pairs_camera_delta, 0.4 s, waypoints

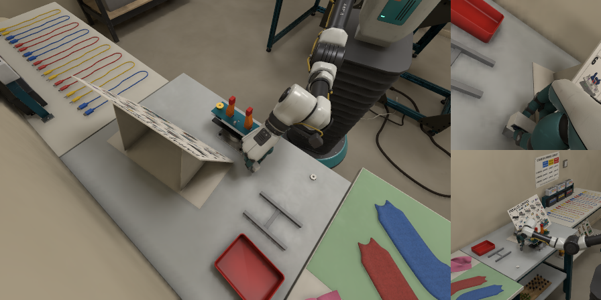R 91 41 640, -2 50 87, -82 48 -30, 6, tips 16 33 124, 16 64 125, 7 45 63, -10 43 56, -22 42 51. Base. Camera 630, 2 -50 -87

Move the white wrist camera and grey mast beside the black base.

position x=+0 y=+0 z=+1 rotation rx=-0.1 ry=+0.0 rz=+0.0 grip=-1 thumb thumb_x=+0 thumb_y=-1 thumb_z=+0 index index_x=+0 index_y=+1 index_z=+0 middle middle_x=+0 middle_y=+0 middle_z=+1 ring ring_x=+0 ring_y=+0 ring_z=+0 little little_x=+0 little_y=+0 little_z=+0
